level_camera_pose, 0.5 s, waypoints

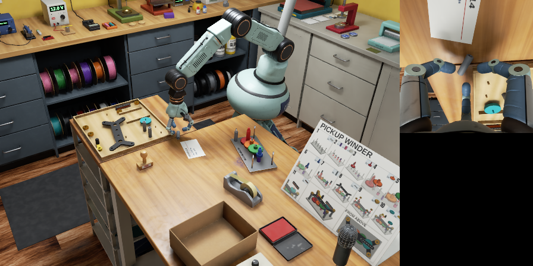R -93 993 1482, -1 100 -1, -100 -1 2, 44, tips 0 -30 132, 26 15 133, -26 15 133. Base. Camera 1824, 0 56 83, 100 -1 0
R477748621499600499400499502044t500500500i500500500m500500500 B500500500

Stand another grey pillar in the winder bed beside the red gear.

R477756620499600499400499502044
